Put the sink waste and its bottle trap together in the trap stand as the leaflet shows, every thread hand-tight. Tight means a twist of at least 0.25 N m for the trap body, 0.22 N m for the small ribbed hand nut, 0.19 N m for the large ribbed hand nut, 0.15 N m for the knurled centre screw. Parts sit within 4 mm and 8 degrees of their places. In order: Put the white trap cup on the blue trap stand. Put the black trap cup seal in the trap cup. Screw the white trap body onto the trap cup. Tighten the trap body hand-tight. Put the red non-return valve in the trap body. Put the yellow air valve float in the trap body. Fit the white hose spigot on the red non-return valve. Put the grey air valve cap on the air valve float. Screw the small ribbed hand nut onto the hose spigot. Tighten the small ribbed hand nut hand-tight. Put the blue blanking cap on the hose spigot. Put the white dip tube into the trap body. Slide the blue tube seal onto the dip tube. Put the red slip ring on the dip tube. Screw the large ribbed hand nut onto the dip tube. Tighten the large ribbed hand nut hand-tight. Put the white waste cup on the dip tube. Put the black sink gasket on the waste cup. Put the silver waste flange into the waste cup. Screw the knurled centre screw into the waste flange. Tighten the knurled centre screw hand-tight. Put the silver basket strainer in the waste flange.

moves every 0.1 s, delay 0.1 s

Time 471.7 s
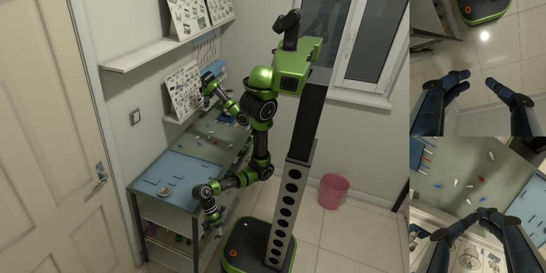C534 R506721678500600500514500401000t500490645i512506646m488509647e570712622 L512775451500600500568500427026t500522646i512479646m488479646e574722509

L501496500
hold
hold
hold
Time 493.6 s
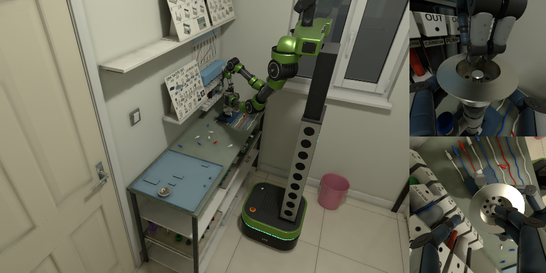C534 R550734783500600500562500421060t500461646i512538647m488538647e625711720 L557746774478526594597500523069t500542645i512455647m488456647e587706642

R501522499500504500500
R508517502500524500500
R516512504500548500500
R522511504501568500500
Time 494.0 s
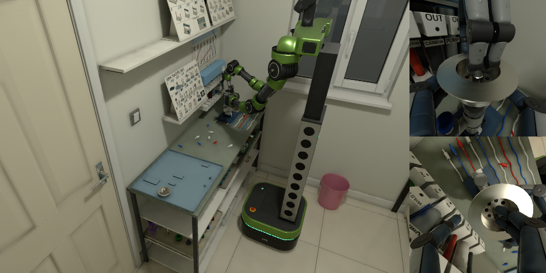C534 R551738783500600499557499418060t500461646i512538646m488538646e625711719 L557746774478526594597500523069t500542645i512455647m488456647e586705643

R525511502502578500500
R525510498502582499500
R525508494503579499500i500503502
R518501493503559498500i500504503m500502502
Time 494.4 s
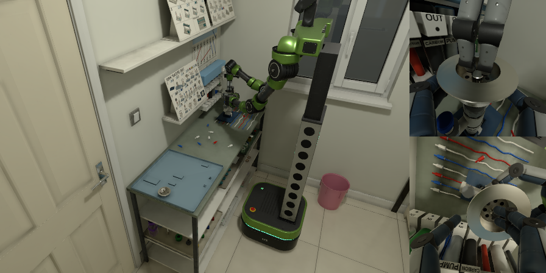C534 R557738784500600497496497400058t500461646i512536645m488537645e622709720 L557747774478526594597500523069t500542645i512455647m488456647e586705643

R510493496504531498500i500505503
R498492500503491498500m500502502
R488494504502457499500i500505502
R481495503502434500500m500499500
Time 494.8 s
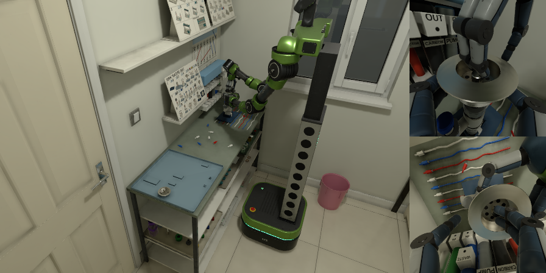C534 R561738783499600498444498417060t500461646i512538647m488539647e619708722 L557746774478526594597500523069t500542645i512455647m488456647e586706643

R477496501502424500500i500500499m500499499
R476497497502420501500i500498499
R477499494502422501500
R483507494502442502500i500499499
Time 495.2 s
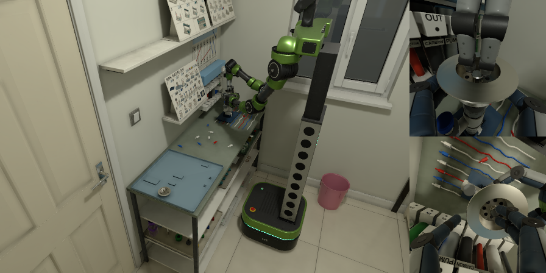C534 R555737784501600498516498401061t500461646i512539647m488538647e623710719 L557746774478526594597500523069t500542645i512455647m488456647e587706642

R491513497501470502500
R503513501501510502500
R514512504500544501500i500498500
R521511504501567500500i500497501m500498501
